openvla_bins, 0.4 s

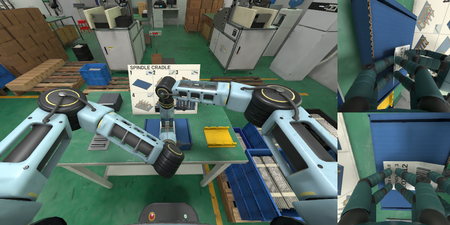R -8 53 585, 0 65 76, 2 76 -65, 5, tips 18 -11 130, 19 10 130, -19 10 130, -19 -10 130. L -6 109 527, -3 -9 100, -7 -99 -9, 0, tips 18 7 129, 19 -4 130, -19 -5 130, -19 6 130. Base. Head 0 47. Camera 553, 0 -68 -73

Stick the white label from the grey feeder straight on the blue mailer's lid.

128 128 128 128 128 128 19 128 128 128 128 128 128 128 128 128 128 128 128 128 128 128 128 128 128 0 128 128 128 128 128 128 128 128 128 128 128 128 128 128 128 128 128
